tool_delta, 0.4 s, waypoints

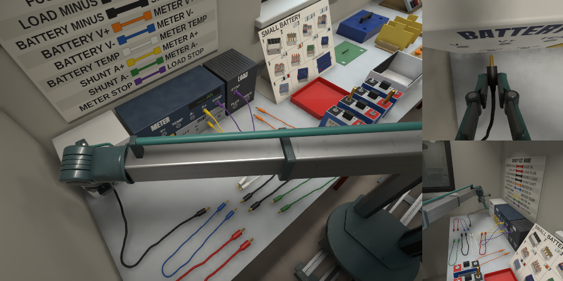R -336 589 303, -22 93 30, 81 0 59, 14. Base. Camera 700, -5 80 60, 100 6 0

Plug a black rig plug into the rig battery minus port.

R483500564501500496486 B500500500
